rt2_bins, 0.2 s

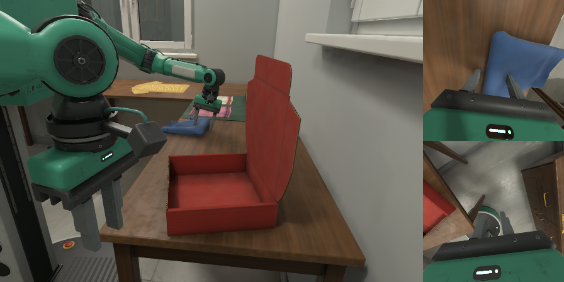R 419 -449 170, 0 0 -100, -34 -94 0, 30. L 512 378 25, -20 4 -98, -97 15 21, 61. Base. Camera 554 -714 404, 0 92 -39, 100 1 2

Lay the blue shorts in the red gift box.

0 128 128 128 128 128 128 185 127 128 126 128 128 128 114 128 128 128
